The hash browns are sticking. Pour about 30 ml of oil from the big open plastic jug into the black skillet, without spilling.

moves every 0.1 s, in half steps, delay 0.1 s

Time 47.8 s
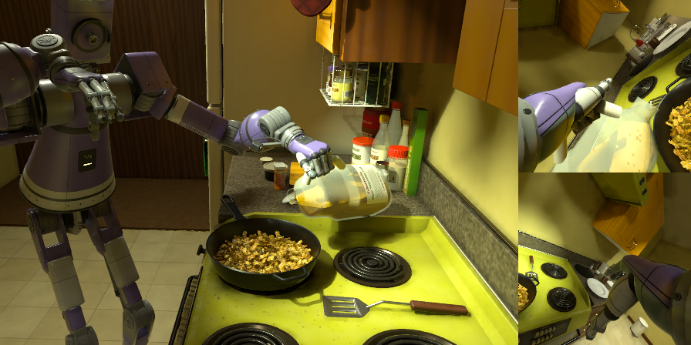C520 R428558467534587464560450437096t515488623i521606624m504606625r487607622e343553453 L544603506544585470458549577000t566405579i521461556m505461553r489464555e486602603

hold
hold
hold
hold
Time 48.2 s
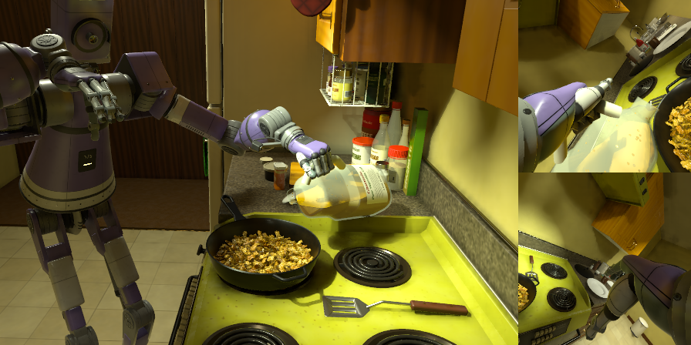C520 R428558467534587464560450437096t515488623i521606624m504606625r487607622e343553453 L544603506544585470458549577000t566405579i521461556m505461553r489464555e486602603

hold
hold
hold
hold
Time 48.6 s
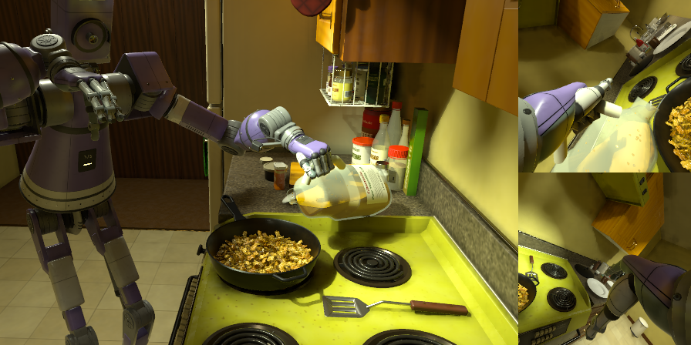C520 R428558467534587464560450437096t515488623i521606624m504606625r487607622e343553453 L544603506544585470458549577000t566405579i521461556m505461553r489464555e486602603

hold
hold
hold
hold
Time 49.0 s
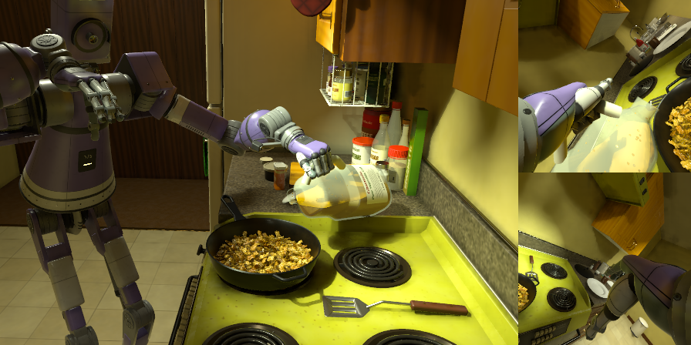C520 R428558467534587464560450437096t515488623i521606624m504606625r487607622e343553453 L544603506544585470458549577000t566405579i521461556m505461553r489464555e486602603

hold
hold
hold
hold
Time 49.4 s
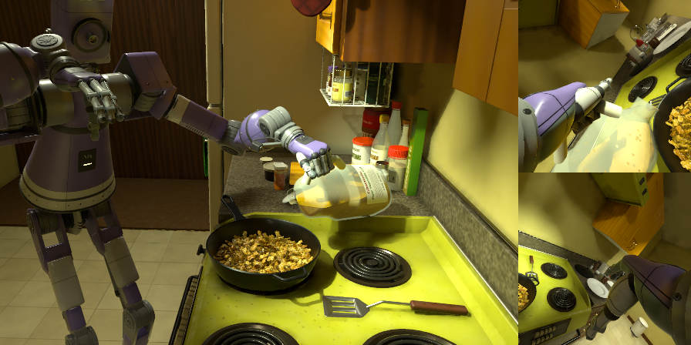C520 R428558467534587464560450437096t515488623i521606624m504606625r487607622e343553453 L544603506544585470458549577000t566405579i521461556m505461553r489464555e486602603

hold
hold
hold
hold
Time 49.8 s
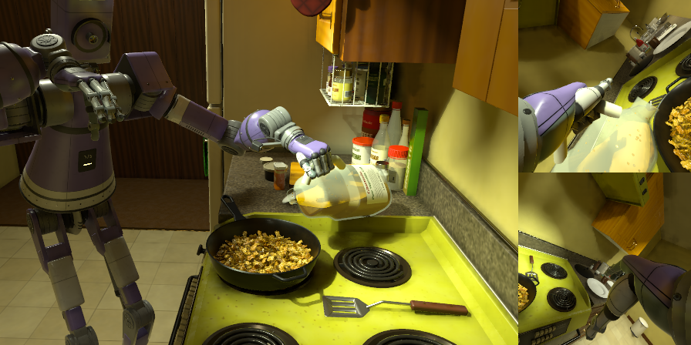C520 R428558467534587464560450437096t515488623i521606624m504606625r487607622e343553453 L544603506544585470458549577000t566405579i521461556m505461553r489464555e486602603

hold
hold
hold
hold
